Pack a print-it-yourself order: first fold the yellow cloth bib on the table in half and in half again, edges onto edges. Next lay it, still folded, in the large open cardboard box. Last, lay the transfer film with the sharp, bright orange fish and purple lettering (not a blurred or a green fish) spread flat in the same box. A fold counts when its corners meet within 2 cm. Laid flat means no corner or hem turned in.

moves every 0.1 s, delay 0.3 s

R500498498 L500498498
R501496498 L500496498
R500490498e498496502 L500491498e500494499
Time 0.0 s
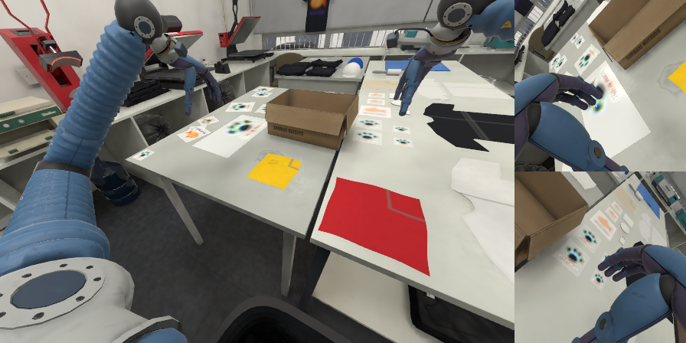C540 R601554377500600500548500588116t515473639i523611642m506611642r489611637e663531259 L452549393500600500452500412116t515527639i523389642m506389642r489388637e352575342

R500484498501500500500e497489501 L501484498501500500500e499486498
R500477497e496482500 L500477497e498479496
R501476497e496480500 L500476497e499478497
R500471499e494475501 L501471498e501476499
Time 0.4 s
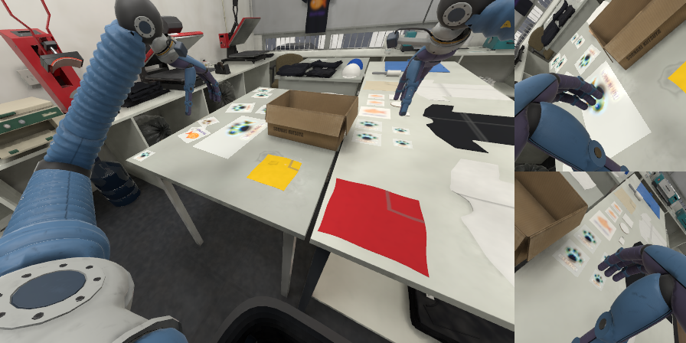C540 R602553377500600500548500588116t515473639i523611642m506611642r489611637e663531259 L453549394500600500452500412116t515527639i523389642m506389642r489388637e353574342

R500472499e494475501 L501470499e503476501
R501473499e495476501 L501472499e502478501
R501477499e496480501 L500477499e501481499
R500480499e496481501 L500479499e500481498
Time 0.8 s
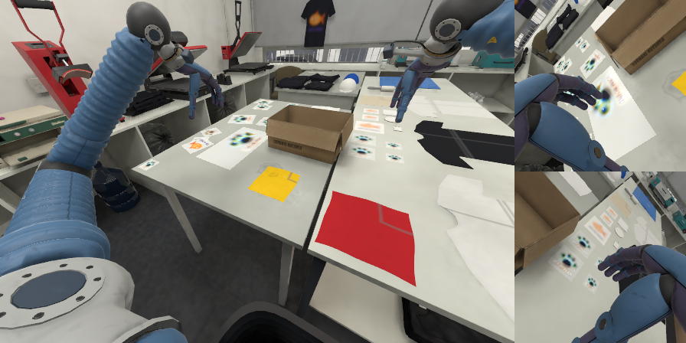C538 R605553381500600500548499588116t515473639i523611642m506611642r489611637e664532262 L456548398500600500452500412116t515527639i523389642m506389642r489388637e356575347

R500478499e496480501 L501477499e500480498
R500477498e496479501 L501476498e500479498
R501475498e496478501 L501475498e500478499
R501480498e496481501 L501479498e499481498
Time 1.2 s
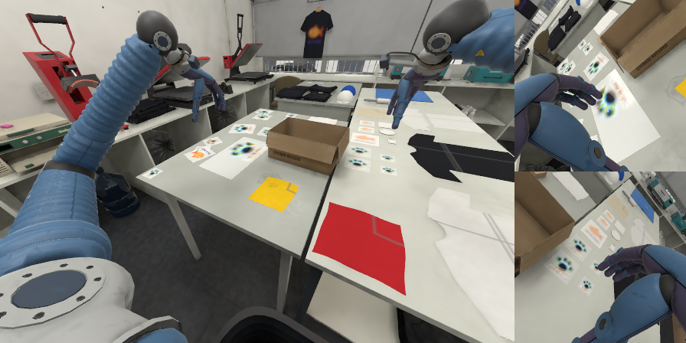C536 R606553384500600500548500588116t515473639i523611642m506611642r489611637e664532264 L457549401500600500452500412116t515527639i523389642m506389642r489388637e358576349

R500483499e497484502 L501482499e500484498
R500480499e497482502 L501480499e500482499
R501479499e497481502 L500479499e500481499
R501481498e497483502 L500480498e501483499
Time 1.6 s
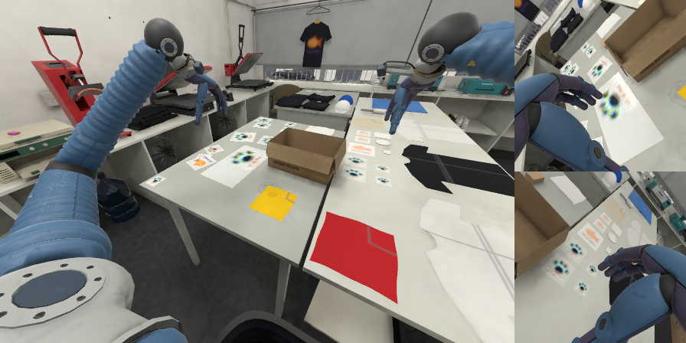C535 R608555387500600500548500587116t515473639i523611642m506611642r489612637e665533266 L459550403500600500452500412116t515527639i523389642m506389642r489388637e359576352

R501479498e497481503 L501479498e501482499
R501478499e497479503 L501477499500500500500e500479499
R501480499e497480503 L501479499e499478498
R501484498e498483503 L501483499e497480496
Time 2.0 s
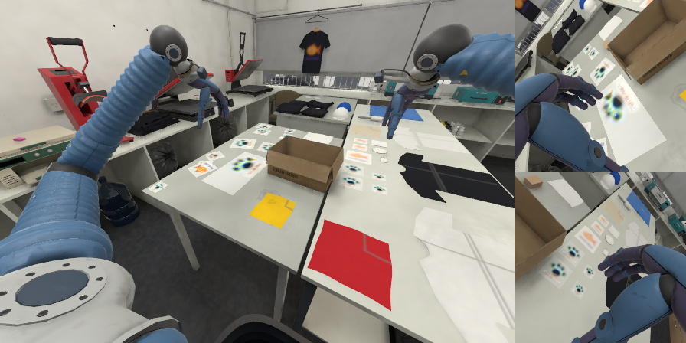C534 R609555388500600500548500588116t515473639i523611642m506611642r489612637e665534267 L460551405500600500452500412116t515527639i523389642m506389642r489388637e360577353

R501490498e498489503 L501489499e498487497
L501494499500500500500e498493498
R500500499499500500500 Le501503501
R500498499
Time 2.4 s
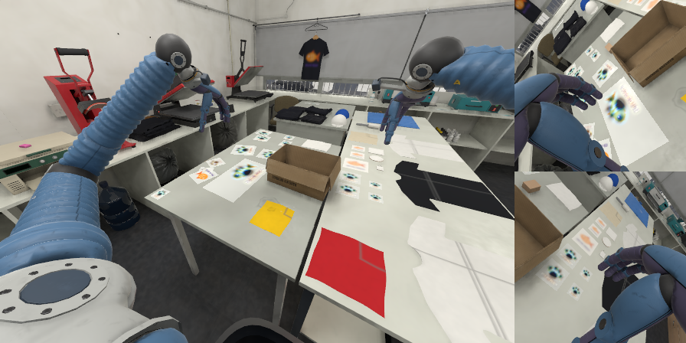C533 R610558390500600501548499587116t515473639i523611642m506611642r489612637e666535268 L461554407500600500452500412116t515527639i523389642m506389642r489388637e360578353

L500497498
hold
hold
Li499500500m500508500r500502500
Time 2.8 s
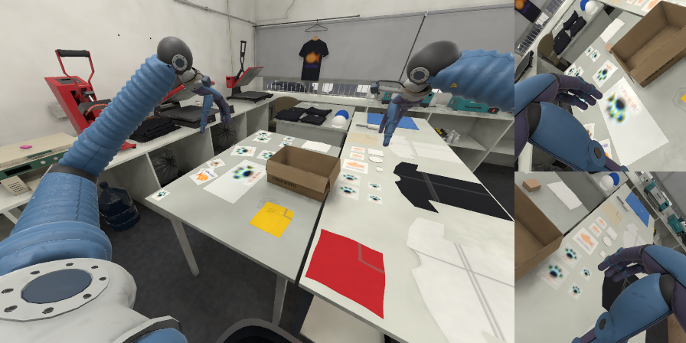C533 R610559390500600499548500588116t515473639i523611642m506611642r489612637e665535268 L461554407500600500452500412116t515527639i523389642m506389642r489388637e360578353

Li496500500m499534494r499525500
Li494500500m499567467r500561483
Li494500500m500561448r501570452
Li496500500m502535450r502547438
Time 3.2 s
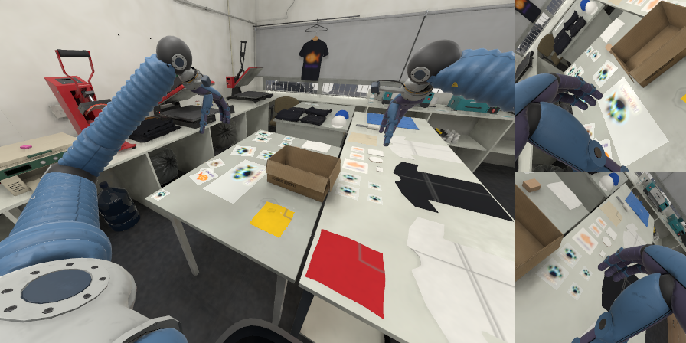C533 R610559390500600500548500587116t515473639i523611642m506611642r489612637e666535268 L461554407500600500452500412116t515527639i521389642m506403641r489396638e360577353

Lr502517455
Lm501502489
Lr501501495
L502499498t500498501i500502500r500500498
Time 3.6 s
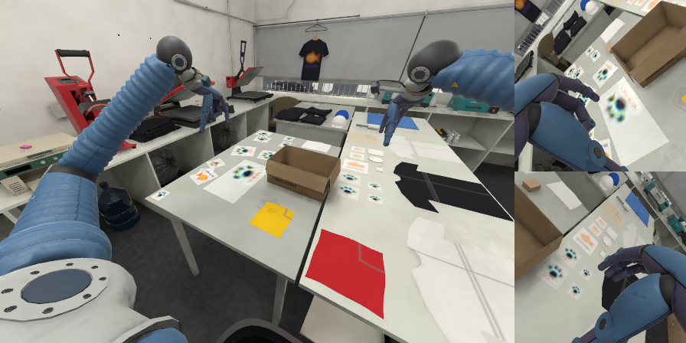C533 R610559390500600500548500587116t515473639i523611642m506611642r489612637e666535268 L461554407500600500452500412085t515527639i515389642m507465584r491468576e360577353

L508509497t500495502i500506500
L515521495t500492502i500509500
L522532494t500490502i500510500
L527539493499501500500t500490501i500510500
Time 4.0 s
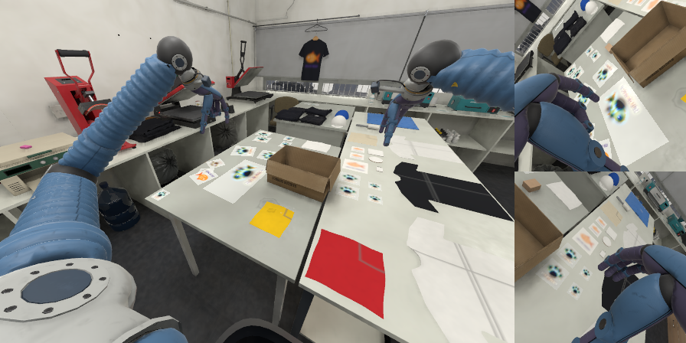C533 R610559390500600500548500587116t515473639i523611642m506611642r489612637e666535268 L462556407500600500452500412082t515525640i515392642m507466580r491469571e360578353

L530543492t500493502i500510500
L530543492t500490500i500510500
L529543492t500492500i500510500
L529543492500501500500i500510500
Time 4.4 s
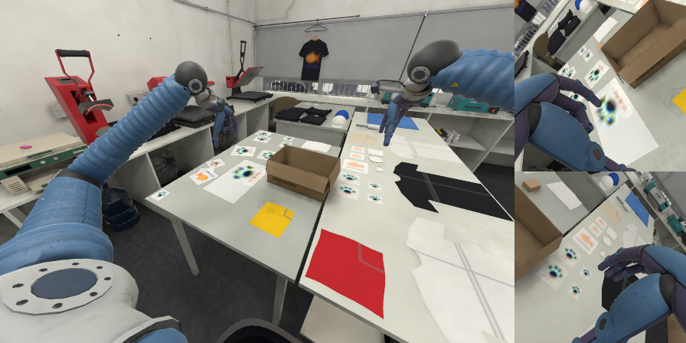C533 R610559390500600500548500587116t515473639i523611642m506611642r489612637e666535268 L473572405500600499451499413062t515513642i515405642m507466580r491469570e362585353

L529544492t500495500i500511500
L529543493t500493498i500505500
L529543493500501500500t500492499i500505500
L529543492
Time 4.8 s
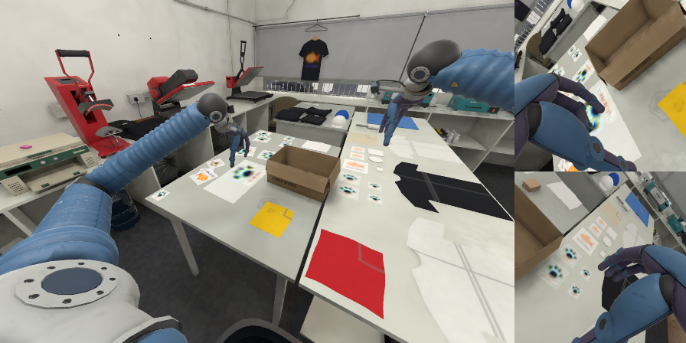C533 R610558390500600500548500587116t515473639i523611642m506611642r489612637e665535268 L485592402499600498450498413050t515507644i515419642m507466580r491469570e367594355

L529543492t500495501
L529543492500500500500t500495501
L529543493t499494501i500506499r500500499
L529543493500501500500t499500500i499500500r501500500
